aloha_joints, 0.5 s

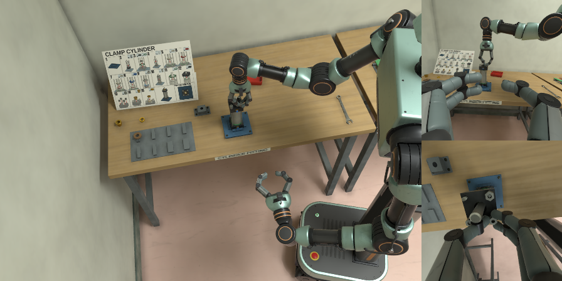R joints 34 0 68 0 -101 164, 593 -241 1042, 0 0 -100, -96 -28 0, 2, tips 0 -11 146, 12 7 146, -12 9 147. L joints -11 11 84 114 -73 -20, 422 95 1080, 37 -92 11, -93 -37 0, 29, tips 0 24 129, 12 -23 131, -12 -23 131. Torso joints 943. Base. Camera 395 754 2317, 19 -52 -84, -97 -21 -9
[-0.189, 0.190, 1.460, 1.982, -1.266, -0.351, 0.23, 0.000, 0.024, 0.129, 0.012, -0.023, 0.131, -0.012, -0.023, 0.131, 0.591, 0.008, 1.184, 0.009, -1.769, 2.858, 0.02, 0.000, -0.011, 0.146, 0.012, 0.007, 0.146, -0.012, 0.009, 0.147, 0.943, 0.000, 0.000, 0.000]

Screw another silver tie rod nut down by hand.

[-0.188, 0.190, 1.459, 1.982, -1.266, -0.351, 0.23, 0.000, 0.024, 0.129, 0.012, -0.022, 0.131, -0.012, -0.023, 0.130, 0.595, 0.009, 1.178, 0.010, -1.768, 2.862, 0.11, 0.000, -0.016, 0.146, 0.012, 0.014, 0.146, -0.012, 0.015, 0.147, 0.943, 0.000, 0.000, 0.000]
